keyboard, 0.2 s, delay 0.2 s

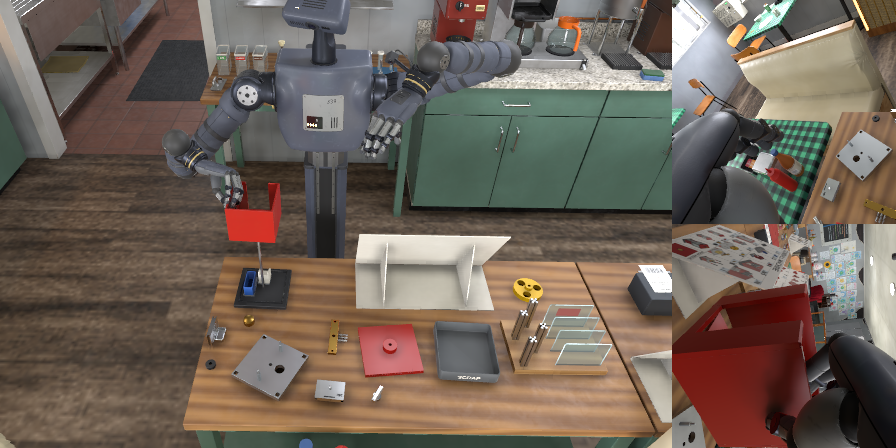R -274 874 1093, 23 74 -63, 97 -20 11, 0, tips 16 38 123, 21 52 126, 5 53 125, -13 54 121, -28 48 109. L 114 644 1035, -13 98 -12, 70 17 69, 96, tips 15 12 123, 21 -106 124, 4 -106 125, -13 -107 122, -28 -104 102. Base. Camera 2000, 1 65 76, 100 -1 0

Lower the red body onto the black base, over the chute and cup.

R> d1 f42 s1
